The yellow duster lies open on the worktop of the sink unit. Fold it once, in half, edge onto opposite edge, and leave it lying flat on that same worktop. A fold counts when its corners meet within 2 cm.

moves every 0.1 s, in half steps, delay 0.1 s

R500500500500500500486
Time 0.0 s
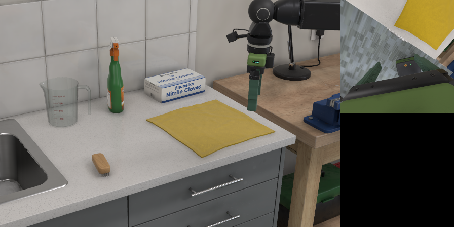C525 R564662624500600500523500597110e589595622

R487500504
R469500511500498500469
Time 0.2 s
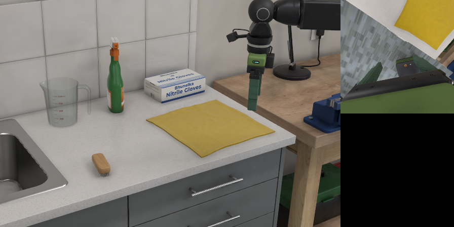C525 R564662624500600500523500597096e589595622

R443500520503498500500
R434500524
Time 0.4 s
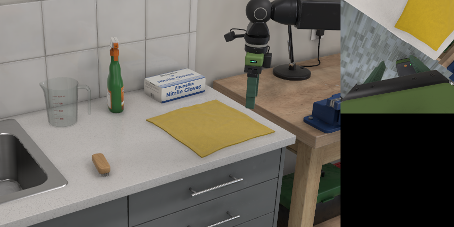C525 R560662625500600500523500597072e585595623

R449500520503498500500
hold
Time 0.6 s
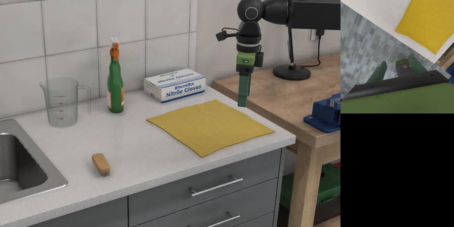C525 R555662627500600501522499597072e579595625

hold
hold
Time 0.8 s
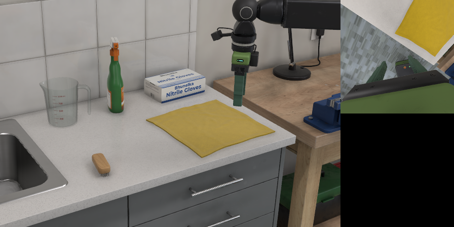C525 R554662628500600501522499598072e578595625

R499500501
R489500506
R475500511501498499474
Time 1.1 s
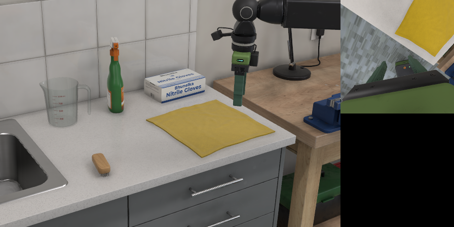C525 R554662628500600501522499598072e578595625

R446500523
R419500532504496499461
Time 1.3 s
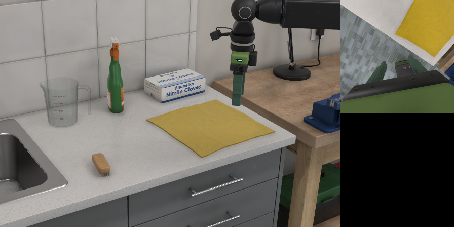C525 R551662629500600502521498598062e575595626

R404500539
R401500539506496500500
